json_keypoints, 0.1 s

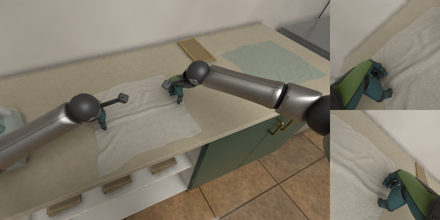R 635 -42 24, -1 0 -100, 90 43 -1, 40, tips 15 19 124, 21 74 126, 4 75 126, -12 75 122, -28 77 109. L 504 238 24, -1 1 -100, -90 -43 1, 41, tips 15 -19 124, 21 -74 125, 4 -74 125, -12 -75 122, -28 -77 109. Camera 127 0 547, 64 0 -77, 1 -100 0
{"right": {"points": [635.8, -41.4, 143.6, 607.4, -54.8, 24.0, 661.6, -28.7, 23.3], "thumb": [14.9, 19.4, 124.4], "index": [20.8, 74.5, 125.6], "middle": [4.4, 74.8, 125.8], "ring": [-12.3, 74.6, 121.8], "little": [-27.9, 76.6, 109.4]}, "left": {"points": [505.0, 237.1, 144.4, 476.3, 224.7, 24.6, 530.9, 251.0, 24.2], "thumb": [15.4, -18.6, 123.9], "index": [20.8, -74.2, 125.2], "middle": [4.0, -74.4, 125.4], "ring": [-12.4, -74.7, 121.8], "little": [-27.8, -76.8, 109.3]}}

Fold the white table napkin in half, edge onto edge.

{"right": {"points": [635.1, -41.1, 132.0, 607.3, -54.6, 12.1, 661.6, -28.4, 11.8], "thumb": [14.9, 18.8, 124.5], "index": [20.8, 74.4, 125.7], "ring": [-12.3, 74.7, 121.8], "little": [-27.8, 76.6, 109.3]}, "left": {"points": [504.2, 237.1, 132.8, 475.8, 224.7, 13.0, 530.0, 250.9, 12.6], "thumb": [15.4, -18.8, 123.9], "middle": [3.9, -75.2, 124.7], "ring": [-12.8, -75.3, 121.1], "little": [-27.1, -76.9, 109.7]}}
